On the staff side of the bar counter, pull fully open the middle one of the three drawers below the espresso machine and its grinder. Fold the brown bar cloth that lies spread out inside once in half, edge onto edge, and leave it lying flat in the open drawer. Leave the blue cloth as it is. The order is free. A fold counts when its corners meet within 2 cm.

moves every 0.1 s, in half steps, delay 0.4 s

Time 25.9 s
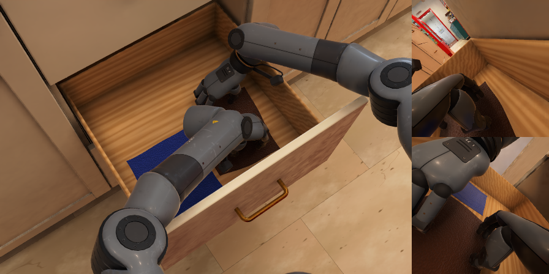C565 R512750388500600500409499459044t517517624i526577625m506577624r485577621e581657343 L526747357500600500410500457043t517483624i526423625m506423625r485423621e474653280

Rt499500500i500499499 L499510502
L499510502
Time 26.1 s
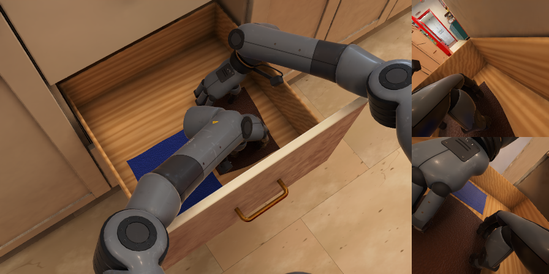C565 R512750388499600500409499459044t517517624i526577625m506577624r485577621e581658343 L526748357500600500410500457043t517483624i526423625m506423625r485423621e475654280

L502510501
L500510500
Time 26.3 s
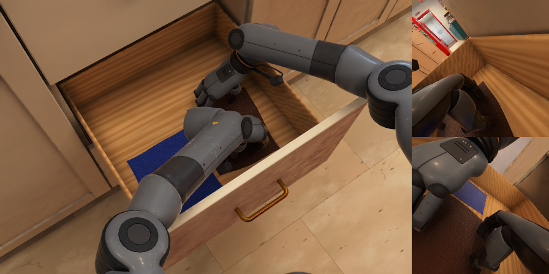C565 R512750388499600500409499459044t517517623i526577625m506577624r485577621e580658343 L526749357501600500409500458043t517483624i526423625m506423625r485423621e475655279

L500510500m500499500
R501512498
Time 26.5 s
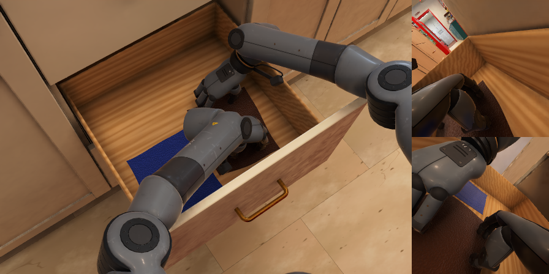C565 R512750388500600500409500459044t517517623i526577625m506577624r485577621e580658343 L526750357501600500409500458043t517483624i526423625m506424625r485423621e475655279

Li500499500
Ri500501501
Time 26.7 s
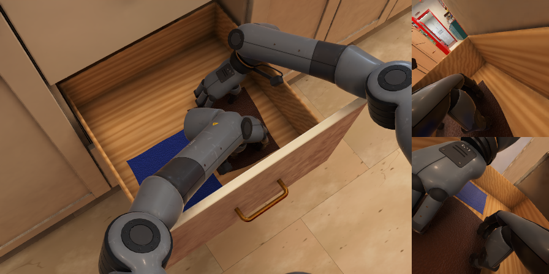C565 R512750388500600500409500459043t517517623i526576624m506577624r485577621e580658342 L526750357500600500409500458043t517484624i526424625m506424624r485423621e476656279

R502512501t498500501m500500501 Lt499499499
hold
Lt499498499m500498500
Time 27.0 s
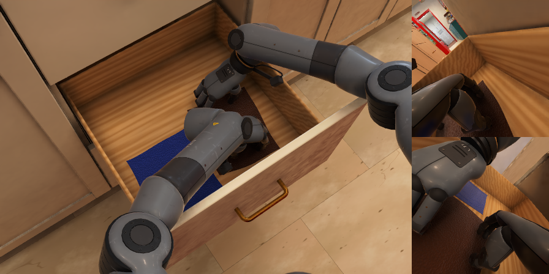C565 R512750388500600500409500459044t517516623i526576624m506577624r485577621e580658342 L526750357500600500409500458044t517484624i526424625m506424624r485423621e476656279

L498508499500500500500m500498501
Rt498500500 Lt500499500i500498500
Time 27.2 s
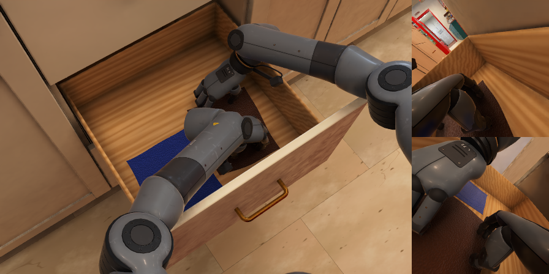C565 R512750388500600500409500459044t517516623i526576624m506577624r485577621e580658342 L526750357500600500409500458044t517484624i526424625m506424624r485423621e476656279

L500508500
R502512499t499504500i500497500m500497500r500497500 Lt501498501i500502501m500502501r500503500
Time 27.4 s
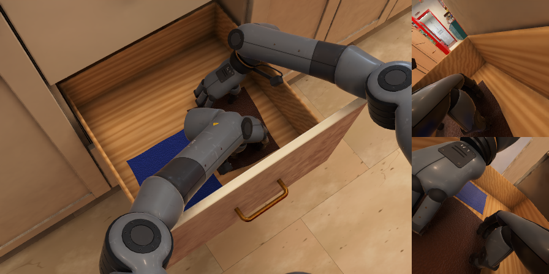C565 R512750388500600500409500459043t517517624i526577625m506577625r485577621e580658342 L526750357500600500409501458043t516484623i526424624m506424624r485423621e476656279

Rt500506500i499494500m500494500r500495500 Lt501496501i500504501m500504501r500505500
R502512499500500500500r500495500 L500510500i500504500m500505500r500505500
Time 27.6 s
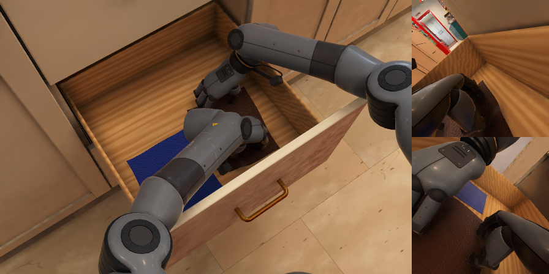C565 R512750388500600500409500459043t517517624i526577625m506577625r485577621e580658342 L526750357501600501409501458043t516483623i526424624m506423624r485423621e476656279

Rt500507500i499494500m500494500r500495500 Lt500495500i499506500m500506500r500505500
Rt500507499i499494499m500494499r500495500 L499512498t500495500i499507500m500506500r500505500
Rt500507499i499494499m500494499r500495500 Lt500495500m500505500r500505500
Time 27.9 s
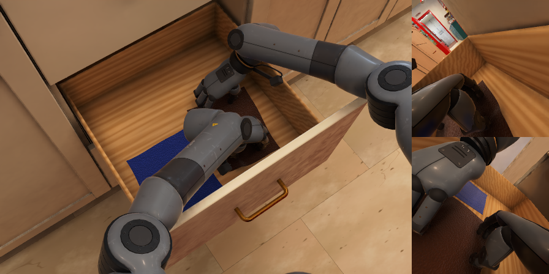C565 R512750388500600500409500459043t517517624i526576625m506576625r485577621e580658343 L526750357501600501409501458043t516483623i526423624m506424624r485424621e476656279

Rt500507499i499494500m500495500r500495500 Lt500495500i499507500m500505500r500505500
Rm500496500r500495500 Lt500494500i499507500m500506500r500505500
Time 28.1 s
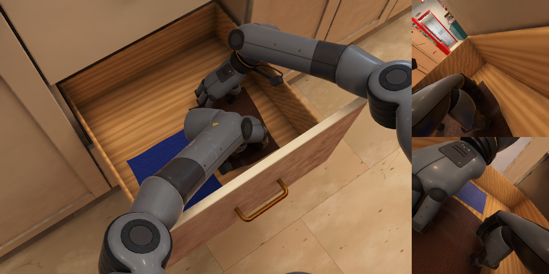C565 R512750388500600501408500460037t517519624i526572625m506572625r485573621e581658343 L526750357501600501409501458039t517481624i526426625m506426625r485427621e476656279

Ri500496500m500496500r500495500 Lt500493500i499507500m500505500r500505500
R502512501t500505500i500495500m500495500r500495500 L498510499t501493499i499508499m500506499r500505500
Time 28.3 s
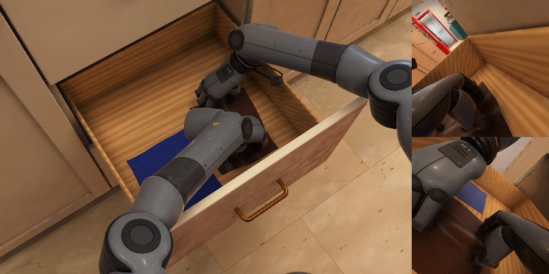C565 R512750388500600501408500460032t517521624i526569625m506569625r485570621e581658343 L526750357500600501409501458034t517480624i526429625m506430625r485430621e476656279

Ri500495500r500495500 Lt501492499i499508499m500506500r500505500
Rt500505500i500495500m500495500r500495500 Lt501492499i499507499m500505500r500505500
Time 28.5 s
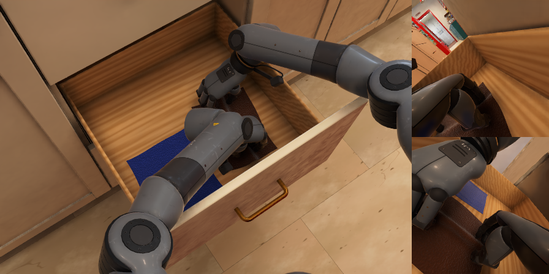C565 R513750388500600501408501460026t516523624i525566624m506565624r486567621e581658343 L526750357500600501409501458030t516479624i525431625m506433625r486433621e476656279

R502514499t500506500i499495500m500495500r500494500 L501510498t500494500i499505500m500505500r500506500
Rt500506500i499495500m500495500r501494500 Lt500494500i500505500m500505500r500506500
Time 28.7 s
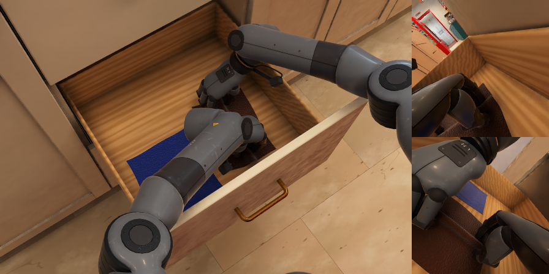C565 R512750388500600501409500460020t516526624i525563625m506563624r486564621e581658343 L526749357501600501409501458024t516477624i525435625m506436625r486436621e476656279

R501512498t500507500i499494500m500495500r501494500 Lt500493500i500505500m500505500r501506500
Rt500508499i499494500m500495500r501494500 L500512500501500498500t501492499i499506500m500505500r501506500
